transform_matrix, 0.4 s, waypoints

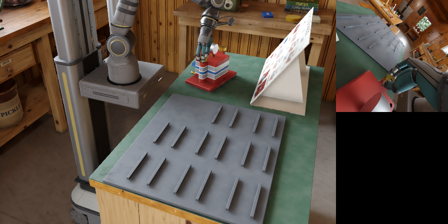R 398 45 122, 0 0 -100, -12 -99 0, 14, tips 17 27 104, 18 53 105, 3 53 105. Base. Camera 728 -1112 657, -32 77 -55, 92 38 -1
matrix: 0.992 -0.123 0.003 0.398 -0.123 -0.992 0.000 0.045 0.003 0.000 -1.000 0.122; gripper: 0.014; thumb: 0.017 0.027 0.104; index: 0.018 0.053 0.105; middle: 0.003 0.053 0.105
base: 0.000 0.000 0.000

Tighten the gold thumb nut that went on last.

matrix: 0.922 0.388 0.003 0.396 0.388 -0.922 0.001 0.046 0.003 0.000 -1.000 0.123; gripper: 0.000; thumb: 0.009 0.043 0.097; index: 0.017 0.042 0.101; middle: 0.004 0.048 0.103
